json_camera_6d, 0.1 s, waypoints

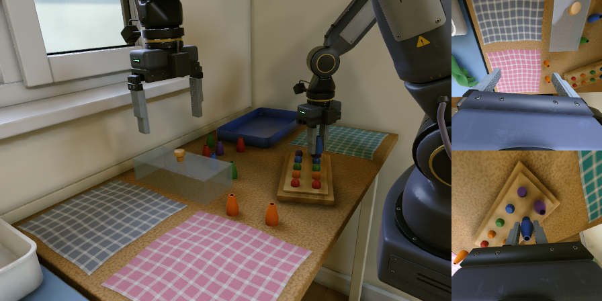R 243 -8 868, 4 93 37, 86 -22 45, 28. L -97 -59 589, 4 93 37, 68 -30 67, 110. Base. Camera 397, -4 -93 -37
{"right": {"position": [0.243, -0.008, 0.868], "rotation": [-0.500, -0.303, 0.811, 0.865, -0.222, 0.451], "gripper": 0.028}, "left": {"position": [-0.097, -0.059, 0.589], "rotation": [-0.732, -0.225, 0.644, 0.680, -0.301, 0.668], "gripper": 0.110}, "base": [0.000, 0.000, 0.000]}

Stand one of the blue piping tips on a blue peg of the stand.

{"right": {"position": [0.243, -0.003, 0.870], "rotation": [-0.500, -0.304, 0.811, 0.865, -0.221, 0.451], "gripper": 0.024}, "left": {"position": [-0.096, -0.059, 0.589], "rotation": [-0.732, -0.226, 0.643, 0.680, -0.300, 0.669], "gripper": 0.110}, "base": [0.000, 0.000, 0.000]}
